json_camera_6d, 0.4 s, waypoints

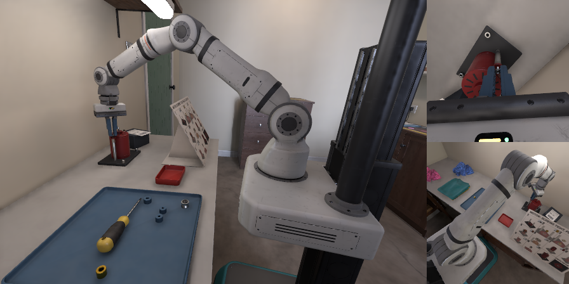R -422 -38 830, -6 95 31, -77 15 -62, 8. Base. Camera 1164, 6 -95 -31
{"arm": {"position": [-0.422, -0.038, 0.830], "rotation": [0.633, 0.279, -0.722, -0.772, 0.154, -0.617], "gripper": 0.008}, "base": [0.000, 0.000, 0.000]}

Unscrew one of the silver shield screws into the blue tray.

{"arm": {"position": [-0.420, -0.055, 0.824], "rotation": [0.633, 0.279, -0.722, -0.772, 0.154, -0.617], "gripper": 0.006}, "base": [0.000, 0.000, 0.000]}
